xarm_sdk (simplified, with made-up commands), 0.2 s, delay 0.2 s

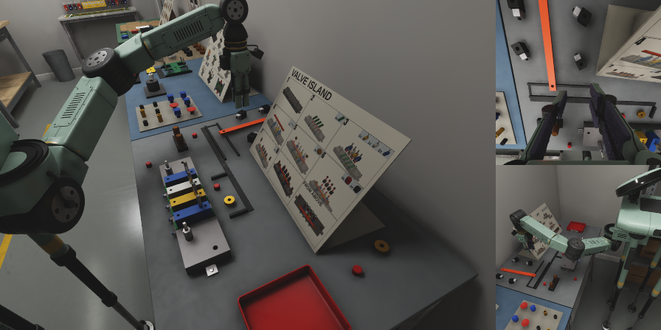R 736 242 171, -3 -1 -100, 5 -100 1, 38. Base. Camera 481 -460 517, 27 72 -64, 91 -40 -6
arm.set_servo_cartesian([736.4, 242.4, 170.5, 179.4, 2.0, 2.6])
arm.set_gripper_position(267)
base.move(0.0, 0.0, 0.0)

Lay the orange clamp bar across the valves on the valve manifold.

arm.set_servo_cartesian([799.8, 317.3, 113.9, 180.3, 1.9, 3.5])
